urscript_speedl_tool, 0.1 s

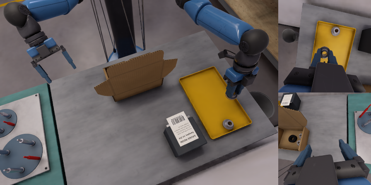R -322 554 339, 38 76 -52, -81 0 -58, 94. L 346 622 277, 11 95 -29, -93 0 -36, 26. Base. Camera 724, -4 91 41, 100 4 0

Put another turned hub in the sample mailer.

speedl(in_tool([0.000, 0.000, 0.000, 0.00, 0.00, 0.00]), a=5) # right
rq_move(0) # right
speedl(in_tool([0.008, 0.002, -0.018, 0.00, 0.00, 0.00]), a=5) # left
rq_move(255) # left
set_base([0.000, 0.000, 0.00])
